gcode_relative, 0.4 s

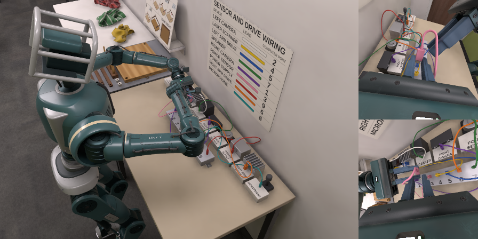R 523 35 220, 50 42 -76, -2 -87 -49, 19. L 550 60 188, -2 -87 -50, -100 2 1, 16. Base. Camera -12 -936 1167, 33 64 -70, 89 -46 0

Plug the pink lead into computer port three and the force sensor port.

T1 G91 G1 X16.9 Y5.2 Z-9.8 A0.0 B0.1 C-0.5 S19.0
T2 G91 G1 X0.0 Y0.0 Z0.0 A0.0 B0.0 C0.0 S0.0
